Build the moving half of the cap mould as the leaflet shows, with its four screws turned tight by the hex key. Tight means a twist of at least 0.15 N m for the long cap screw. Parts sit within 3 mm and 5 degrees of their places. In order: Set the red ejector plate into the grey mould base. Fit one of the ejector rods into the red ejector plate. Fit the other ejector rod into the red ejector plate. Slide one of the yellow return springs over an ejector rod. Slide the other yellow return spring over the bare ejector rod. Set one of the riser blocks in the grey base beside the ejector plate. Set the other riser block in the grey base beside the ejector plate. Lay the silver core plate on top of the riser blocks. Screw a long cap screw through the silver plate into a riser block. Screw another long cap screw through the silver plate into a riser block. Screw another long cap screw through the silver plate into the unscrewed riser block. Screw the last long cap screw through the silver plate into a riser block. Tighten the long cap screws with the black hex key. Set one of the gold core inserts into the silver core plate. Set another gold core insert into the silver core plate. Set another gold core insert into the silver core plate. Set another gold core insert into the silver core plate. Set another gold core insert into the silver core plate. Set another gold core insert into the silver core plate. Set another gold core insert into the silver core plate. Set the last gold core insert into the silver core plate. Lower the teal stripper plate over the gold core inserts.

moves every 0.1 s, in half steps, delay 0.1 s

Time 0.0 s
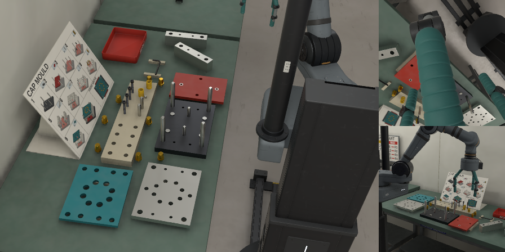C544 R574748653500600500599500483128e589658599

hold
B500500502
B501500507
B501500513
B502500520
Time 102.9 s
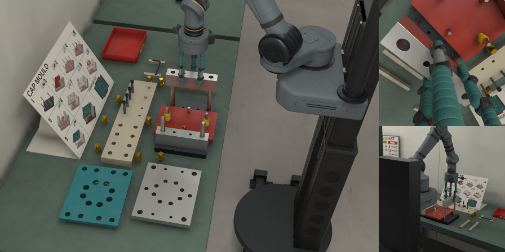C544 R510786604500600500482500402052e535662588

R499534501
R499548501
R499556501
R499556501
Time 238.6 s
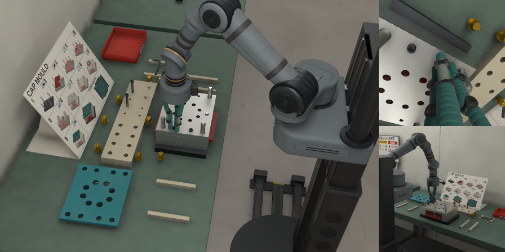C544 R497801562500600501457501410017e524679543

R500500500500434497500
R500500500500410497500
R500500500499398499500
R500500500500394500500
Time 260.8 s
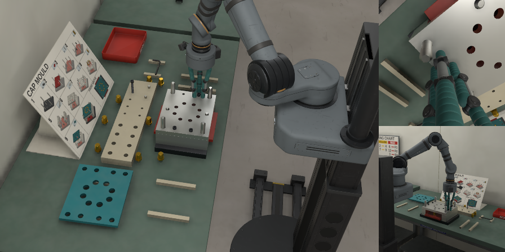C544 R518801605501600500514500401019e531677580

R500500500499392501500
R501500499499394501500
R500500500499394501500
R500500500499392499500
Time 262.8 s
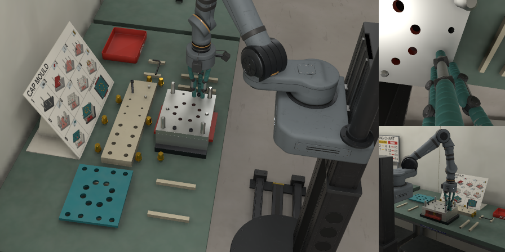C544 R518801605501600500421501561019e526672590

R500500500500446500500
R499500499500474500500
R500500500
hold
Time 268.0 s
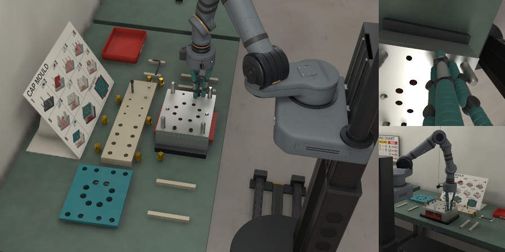C544 R518801605501600500556499583019e528673585

R501500501497392500500e499500507
R500500500497394500500
R500500500500394500500
R500500500500392500500
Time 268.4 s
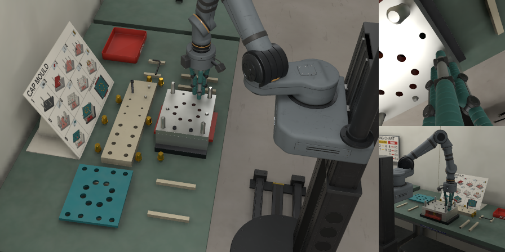C544 R518801605501600500479500598019e528673587

R500500500497392500500
R500500500497394500500
R500500500499396501500
R500500500500420500500
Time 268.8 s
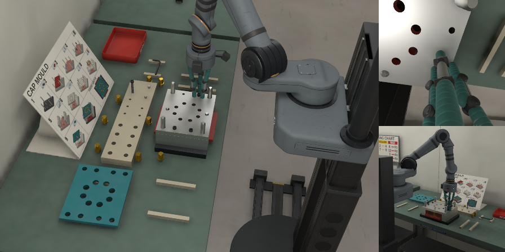C544 R518801605501600500415501553019e526672590

R500500500500446500500
R500500500500474500500
hold
hold
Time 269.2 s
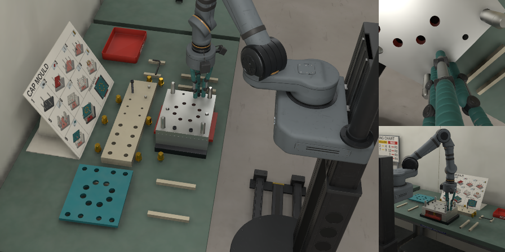C544 R518801605501600501405501530019e526671591

R500500500499500499500
hold
hold
R500500500501518501493
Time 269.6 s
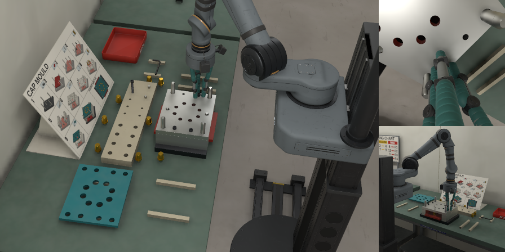C544 R518801605502600500405502530019e526671591

R500500497501540501500
R500500497500570500500
R500500500500594500500
R499500501501606499497
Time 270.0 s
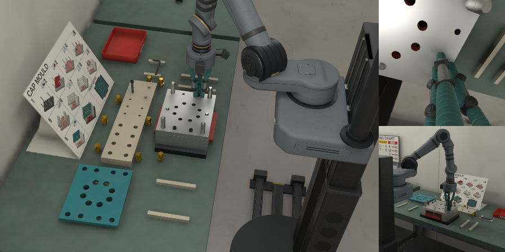C544 R518801605501600500430501571013e527672590

R499500501503608500500
R499500501503608500496
R499500501501608501509
R499500501501606501500
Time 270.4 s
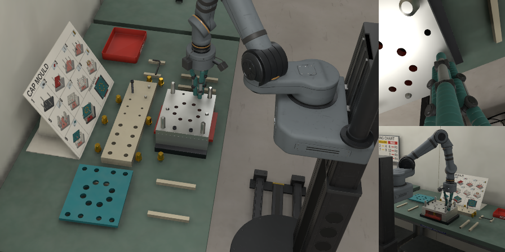C544 R518801605501600500503500600012e528673587

R499500501503606500500
R499500501501608499500
R499500501501608501500e509508484
R499500501501608501500
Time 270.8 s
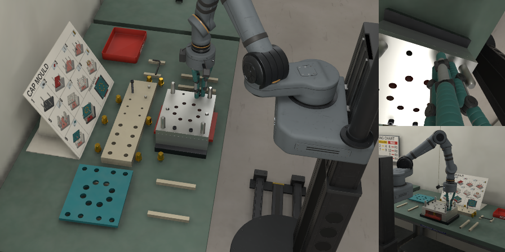C544 R518801605501600499574499567012e529674585

R499500501503606500500
R499500501503606500500
R499500501503608500500
R499500501503608500500
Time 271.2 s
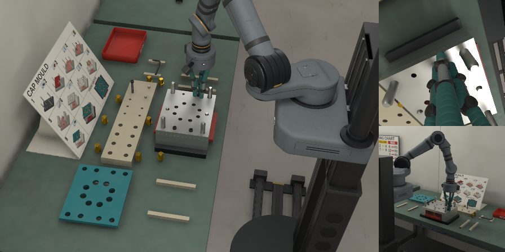C544 R518801605501600500600499493012e530675582

R499498501503608500500
R499498501503608500500
R499498501503608500500
R499498501503606500500
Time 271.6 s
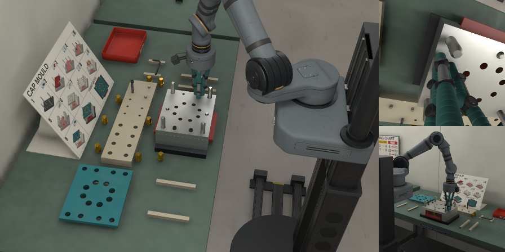C544 R518801605501600500564499423013e530676580

R499498501503606500500
R499498501503608500500
R499498501501608501500
R500498500501608501500
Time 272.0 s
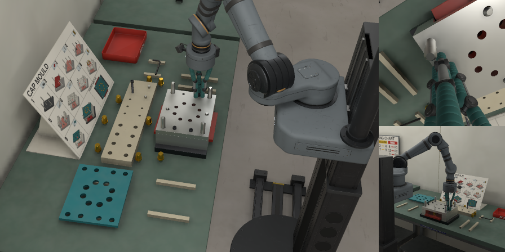C544 R518801605501600500489500401013e531677579

R500498500501602499500
R499498501501580499500
R499498501500552500510
R500498500500510500506
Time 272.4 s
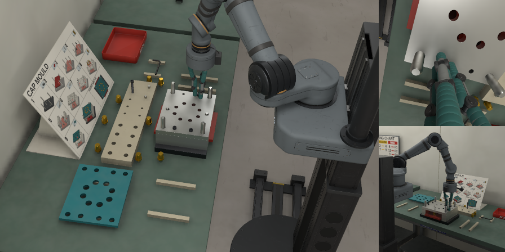C544 R518801605501600500438501422013e532678578

R500498500500470500500
R499502499500432500500
R499502499499406501500
R501500499497394500500
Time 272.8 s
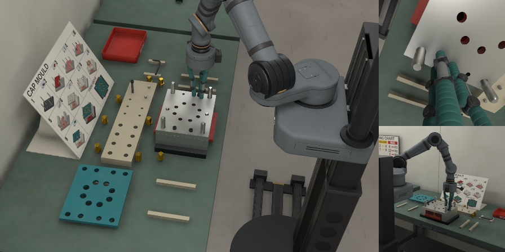C544 R517801605501600500474501404019e531677579

R501500501497392500500e500498503
R500500500499392501500
R500500500499394501500
R500500500500392500500
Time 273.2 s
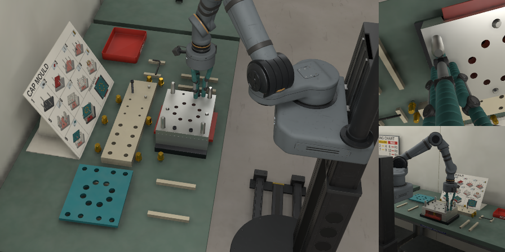C544 R518801605501600500551500414019e531676580

R500500500497392500500
R500500500497392500500
R500500500499392501500
R500500500499392501500
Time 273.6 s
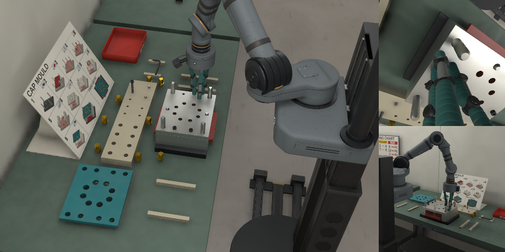C544 R518801605501600500597499477019e530675582

R500500500497392500500
R500500500499392499500
R500500500499394501500
R500500500499394501500
